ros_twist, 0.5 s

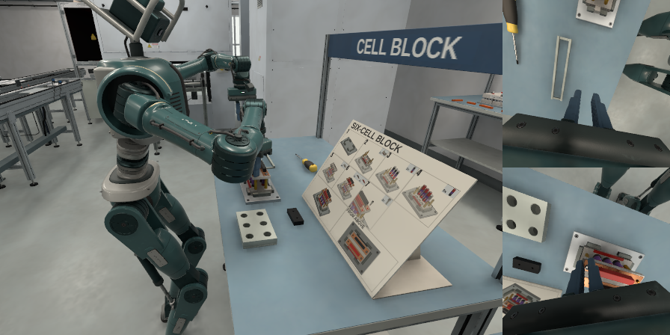R 364 -156 97, -1 0 -100, -52 85 1, 9. L 375 160 201, 0 0 -100, -100 0 0, 20. Base. Camera 208 -950 484, 16 89 -42, 98 -18 -1

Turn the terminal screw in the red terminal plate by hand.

right_twist: {linear: {x: 0.005, y: -0.005, z: 0.000}, angular: {x: 0.00, y: -0.01, z: 1.41}}
right_gripper: {position: 0.012}
left_twist: {linear: {x: 0.000, y: 0.000, z: 0.000}, angular: {x: 0.00, y: 0.00, z: 0.00}}
left_gripper: {position: 0.020}
cmd_vel: {linear: {x: 0.000, y: 0.000}, angular: {z: 0.000}}
